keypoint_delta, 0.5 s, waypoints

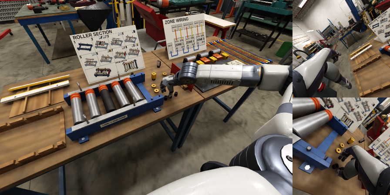R 114 495 507, 0 100 0, -46 0 89, 34, tips 14 23 124, 24 71 125, 6 72 126, -10 40 66, -21 40 60. L -530 172 89, -19 91 38, 41 42 -81, 96, tips 15 12 123, 21 -106 124, 4 -106 125, -13 -107 122, -28 -104 102. Base. Camera 546, 0 72 69, 100 0 0

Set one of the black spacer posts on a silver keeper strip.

R501511499498500504503500496t501502500i500501500m500498499r500500499l500500500 L500500500500499500500500500 B500500500
